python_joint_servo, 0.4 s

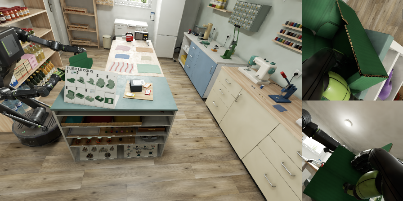R joints 6 20 0 92 121 -65 -88, 459 -125 940, 37 83 -41, 17 37 91, 44, tips 18 33 125, 21 92 125, 4 91 125, -13 92 121, -28 94 108. L joints 64 14 -50 44 86 -84 -104, 598 88 879, 26 -9 -96, 46 88 5, 94, tips 15 8 124, 21 -100 126, 4 -102 125, -13 -103 122, -28 -102 104. Torso joints 442. Base. Camera 1001 -1381 1701, 21 75 -63, 98 -17 12
right.servo_j([0.098, 0.350, 0.003, 1.606, 2.109, -1.128, -1.530])
right.gripper.move(0.044)
right.move_thumb(0.018, 0.033, 0.125)
right.move_index(0.021, 0.092, 0.125)
right.move_middle(0.004, 0.091, 0.125)
right.move_ring(-0.013, 0.092, 0.121)
right.move_little(-0.028, 0.094, 0.108)
left.servo_j([1.123, 0.239, -0.878, 0.766, 1.499, -1.458, -1.823])
left.gripper.move(0.094)
left.move_thumb(0.015, 0.008, 0.124)
left.move_index(0.021, -0.100, 0.126)
left.move_middle(0.004, -0.102, 0.125)
left.move_ring(-0.013, -0.103, 0.122)
left.move_little(-0.028, -0.102, 0.104)
torso.move(0.442)
base.move(0.000, 0.000, 0.000)

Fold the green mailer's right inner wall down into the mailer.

right.servo_j([0.132, 0.335, -0.081, 1.648, 1.971, -1.000, -1.453])
right.move_middle(0.004, 0.092, 0.125)
left.servo_j([1.120, 0.240, -0.883, 0.766, 1.491, -1.454, -1.823])
left.gripper.move(0.093)
left.move_index(0.022, -0.102, 0.125)
left.move_middle(0.004, -0.103, 0.125)
left.move_little(-0.028, -0.101, 0.104)
